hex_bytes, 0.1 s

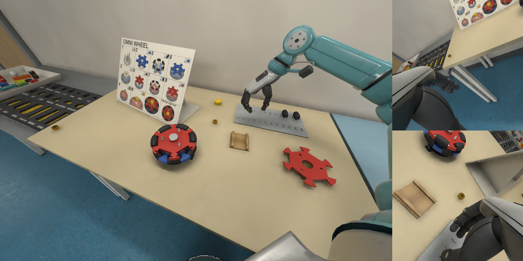R 235 293 426, 26 96 -5, -94 27 20, 32, tips 15 23 125, 24 70 125, 6 70 126. L -478 209 -78, 0 100 0, 22 0 -98, 96, tips 15 13 123, 24 -101 126, 6 -106 125. Base. Head -23 44. Camera 383, 0 70 72, 100 0 0

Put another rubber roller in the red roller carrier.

7316E88637B2818841AC3800800800800800800800800800800800800800800800000800800800800800800800800800800800800800800
